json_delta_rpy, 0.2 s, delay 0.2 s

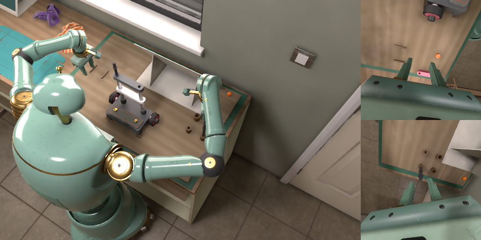R 479 -363 1057, 0 1 -100, 86 51 0, 34. L 439 259 982, 0 0 -100, -100 0 0, 44. Base. Camera -167 -631 2248, 41 25 -88, 52 -85 0

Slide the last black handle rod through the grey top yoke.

{}
